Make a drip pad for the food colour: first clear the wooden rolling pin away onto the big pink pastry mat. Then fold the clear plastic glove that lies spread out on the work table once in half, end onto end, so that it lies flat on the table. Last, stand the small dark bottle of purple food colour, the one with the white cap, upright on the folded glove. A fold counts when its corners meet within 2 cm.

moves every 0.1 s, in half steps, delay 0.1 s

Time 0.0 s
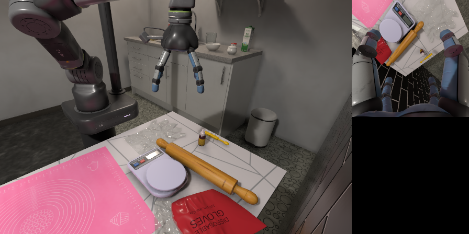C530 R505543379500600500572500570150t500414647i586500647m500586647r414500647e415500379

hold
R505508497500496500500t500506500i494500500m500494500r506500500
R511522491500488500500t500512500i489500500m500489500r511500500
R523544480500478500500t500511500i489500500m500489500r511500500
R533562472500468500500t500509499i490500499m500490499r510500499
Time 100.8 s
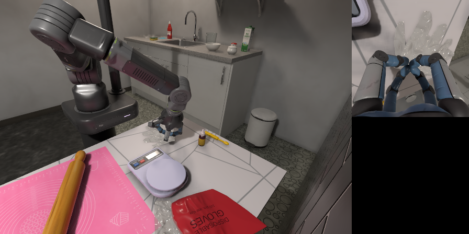C530 R495615409481594529515474595005t500487636i507499633m500508633r493499633e429509375

Ri528501512m500527511r472501512
hold
hold
Rt500497501
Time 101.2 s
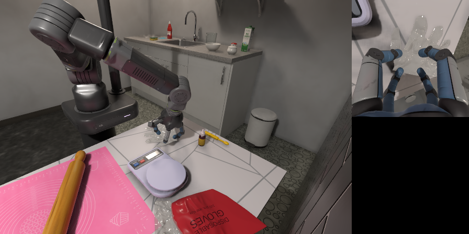C530 R495614409481594529515474595055t500465646i536500647m500536646r464500647e429509375

Rt500496501
hold
R500500500t500495501i502500500m500502500r498500500
R500492500t500494501
R500482500i501500500
R498474501
R498472504500502500500t500498500i503500500m500503500r497500500
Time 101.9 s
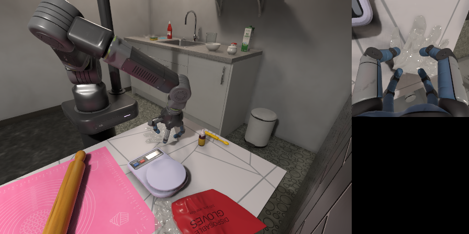C530 R495613409482594529515474595063t500459647i538500647m500538646r462500647e428508376

R494476510495508498500t500494500i509500500m500509500r491500500
R494480517488518495500t500488500i514500500m500514500r486500500
R490484527481526495500t500484500i518500500m500517500r483500500
R489488529478532494500t500483500i519500500m500519500r482500500
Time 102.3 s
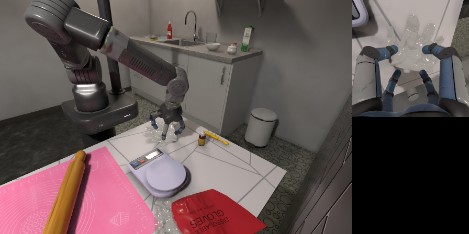C530 R494609411485595526520478595081t500451647i547500647m500548646r452500647e426504379

R486490533477532492500t500486500i516500500m500516500r484500500
R486492533477534492500
R486492536476534490500
R486494536477534492500
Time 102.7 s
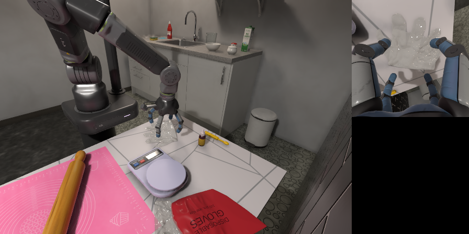C530 R491607417494599512541491591115t500435647i565500647m500565647r434500647e424490392

R486494533479532491500
R489494529482528492500
R493496520487518494500
hold
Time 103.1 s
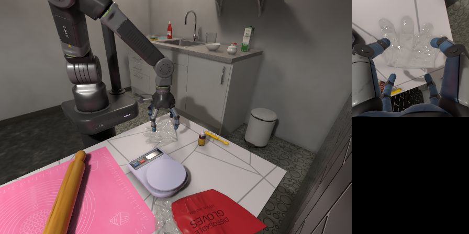C530 R490606421500600502555499583115t500434647i566500647m500566647r434500647e423483403

R499500503
hold
hold
R502508495501502502500t500506500i496500500m500495500r505500500
R504516486499504503500r509500500
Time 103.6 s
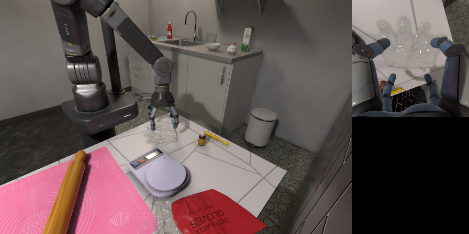C530 R489606422501600500557499582115t500434647i566500647m500566647r434500647e423481406

R506522483498504501500i496500500m500495500r504500500
R505524481500504500500i496500500m500495500r504500500
R505524484500504500500i496500500m500495500r503500500
R504524486500504500500i496500500
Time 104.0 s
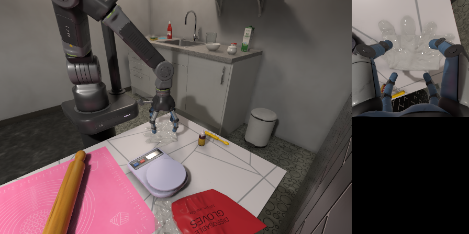C530 R490609419500600500559500581104t500440647i561500647m500560646r440500647e426483404

R504522491t500502500i497500500m500498500
R502520495t500501500i496500500m500496500r504500500
R501518497t500511499i483500498m500482498r517500498
R500518500t500499500i499500500m500498500r501500500
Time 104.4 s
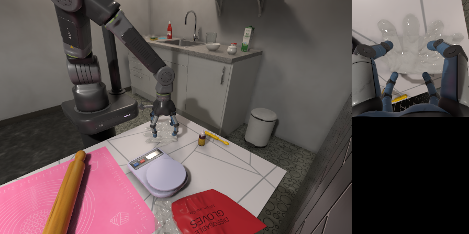C530 R491614417500600500560500580094t500443647i554500647m500553646r447500647e429486401

R500518500t500500499m500504500r496500500
R500518500
R500512500
hold
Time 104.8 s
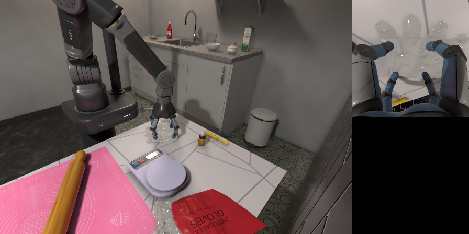C530 R491617417500600500560500580096t500443646i556500647m500555646r444500647e430487400

hold
Ri501501500
Ri502501500r498501500
hold
R500494500
R500486500
R500478500i501500500
R502474499
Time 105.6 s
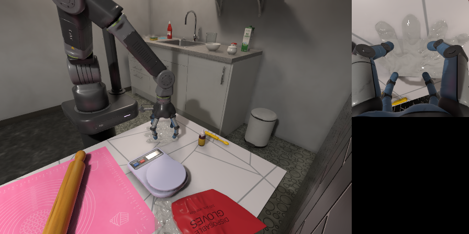C530 R491615417500600500560500580097t500443646i557500647m500556646r443500647e430486401

R503470498i499500500r501500500e480492502
R507468496
R510468497
R512472498
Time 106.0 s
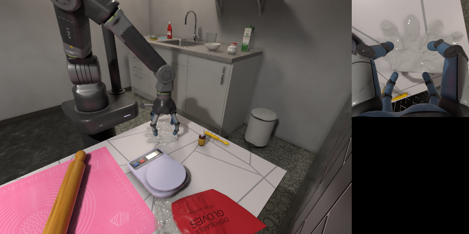C530 R491611417500600500560500580097t500443646i557500647m500556646r443500647e427485402

R508482498
hold
R500498500
hold
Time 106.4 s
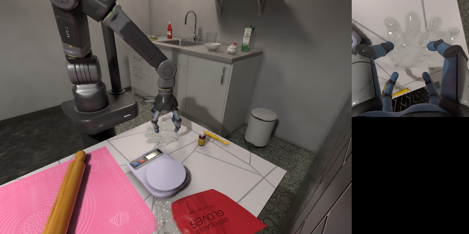C530 R493607417500600500560500580097t500443646i557500647m500556646r443500647e425484402

hold
R509484495t500506500i494500500m500494500r506500500
R520468491t500512500i489500500m500488500r511500500
R540446482t500512500i488500500m500488500r512500500
R555436476500502500500t500512500i488500500m500488500r512500500
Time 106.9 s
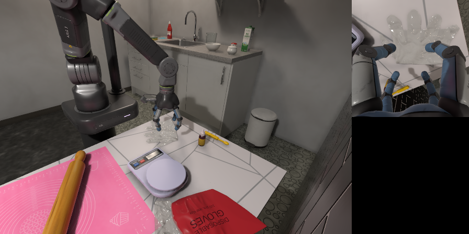C530 R495604416500600500560500580082t500451646i550500647m500549646r450500647e425484403

R566442470500514500500t500500501i498500500m500499500r502500500
R568460470500528500500t500508498i487500497m500487497r513500497
R574478467500540500500t500502500i498500500m500498500r502500500
R577488466500544500500t500505500i496500500m500496500r504500500
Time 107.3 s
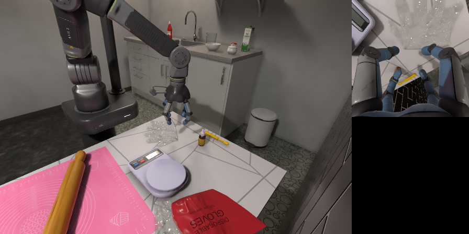C530 R506594411500600500568500574064t500459646i540500646m500539645r460500646e427485402

R578492463500544500500t500506499i490500498m500491498r510500498
R573494466499540498500t500518494i473500490m500473491r527500490
R559496471499534498500t500502500i497500500m500497500r503500500
R544498480499524498500t500495502i509500503m500509503r491500503
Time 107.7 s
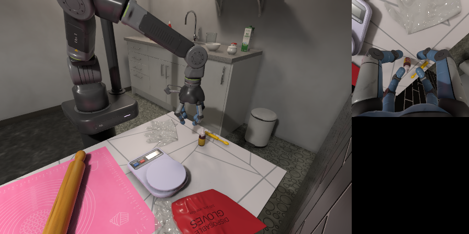C530 R519593405500600500584500554037t500471643i524500641m500524642r476500641e436490399

R525500488500514500500t500490504
hold
Rm500503501
hold
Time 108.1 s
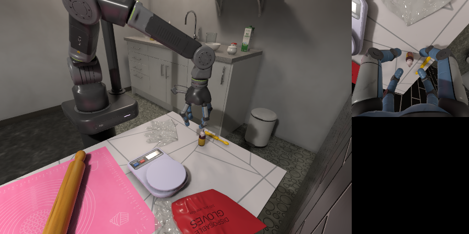C530 R524593403500600500589500546060t500462647i538500646m500538647r462500646e440493398

hold
R511512496t500502500i498500500m500498500r502500500
R524524493t500505498i493500498m500493498r507500498
R537540488t500501500i499500500m500498500r501500500
R541546488t500505499i494500499m500493499r506500499
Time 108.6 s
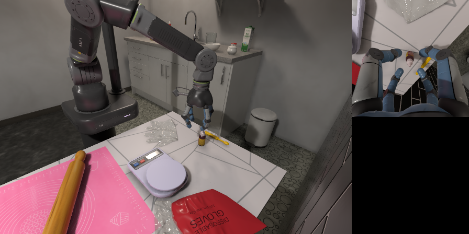C530 R527596402500600500589500546052t500466646i534500645m500534646r466500645e444496397

R537550488t500499501i501500501m500502501r498500501
R528548493r499500501
R518546495
R510542497
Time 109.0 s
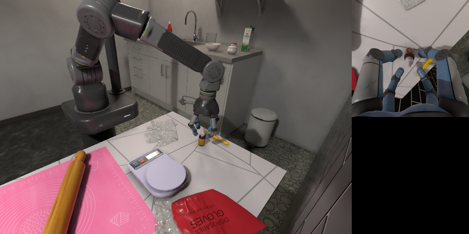C530 R532604400500600500589500546053t500465646i534500646m500535647r465500646e449501395

R503540498e511520487
R500534500
R498524501
hold
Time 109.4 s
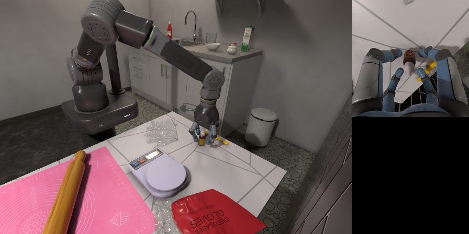C530 R533611400500600500589500546055t500465647i535500646m500536647r465500647e452505393

hold
Rt500503500i498500500m500497500r503500500
Rt500505500i495500500m500495500r505500500
Rt500505500m500495500r505500500
Rt500505500i495500500m500495500r505500500
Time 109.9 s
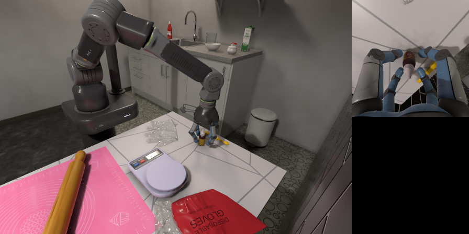C530 R533611400500600500589500546050t500467647i533500646m500534647r467500647e452506393

Rt500505500i495500500m500495500r505500500
Rt500505500i495500500m500495500r505500500
Rt500505500i495500500m500495500r505500500
Rt500505500i495500500m500495500r505500500
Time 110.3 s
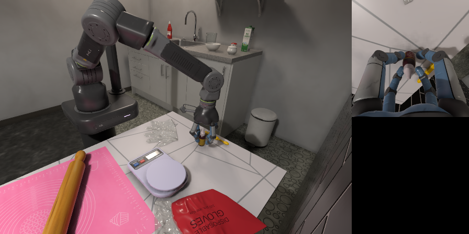C530 R533611400500600500589500546038t500474647i527500646m500528647r473500647e452506393

Rt500505500i495500500m500495500r505500500
Rt500505500i495500500m500495500r506500500
Rt500505500i495500500m500495500r506500500
Rt500505500i495500500m500495500r506500500
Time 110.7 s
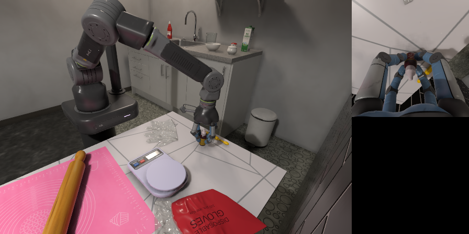C530 R533611400500600500589500546027t500479647i522500647m500522647r478500647e452506393

Rt500501499i499500499m500499499r502500499
Rt500504498i493500497m500493497r507500497
Rt500508496i488500494m500488494r512500494
Rt500510495i485500493m500485493r516500492
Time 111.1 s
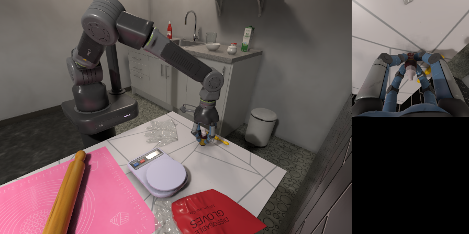C530 R533611400500600500589500546024t500481647i521500647m500521647r480500647e452506393

hold
hold
R502486499
R500472500
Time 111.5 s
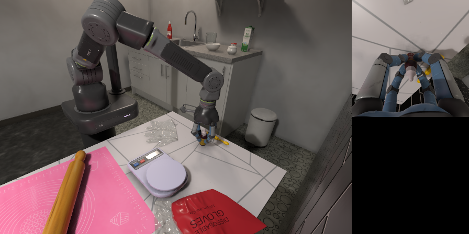C530 R533611400500600500589500546022t500482646i520500646m500520646r481500647e452506393

R497452499
R492442502
R478440506
R467442512
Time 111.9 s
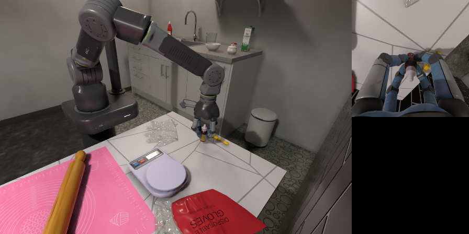C530 R533605400500600500589500546022t500482646i520500646m500520646r481500647e450503394

R463456512
R469468511
R481484506
hold
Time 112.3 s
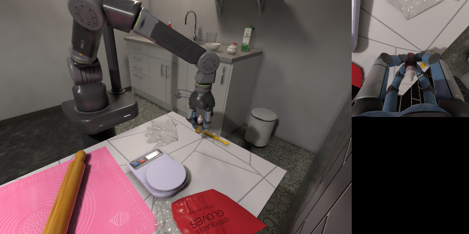C530 R526596402500600500589500546022t500482646i520500646m500520646r481500647e443495397

hold
hold
R486498508
R467498519
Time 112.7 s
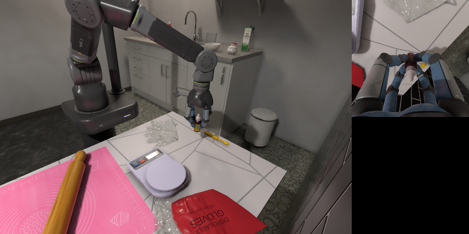C530 R526595402500600500589500546022t500482646i520500646m500520646r481500647e443495397

R438496533
R416498546
R400496554
R391498559e424442557
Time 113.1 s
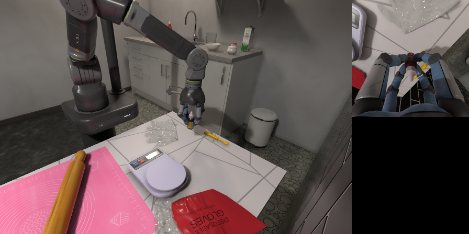C530 R517595407500600500589500546022t500482646i520500646m500520646r481500647e436489400

R389504560e426448565
R395516557e436456566
R421542543e471478537
R450564526e506502499
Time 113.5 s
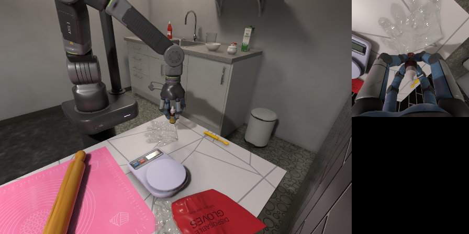C530 R498595417500600500589500546022t500482646i520500646m500520646r481500647e423480411

R479566512
R492552507
R498536501
R500528500
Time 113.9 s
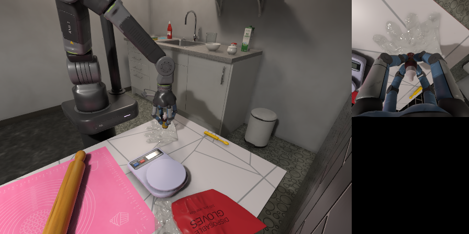C530 R492606421500600500589500546022t500482646i520500646m500520646r481500647e426481410

R500524500
R500522500
hold
R500508500
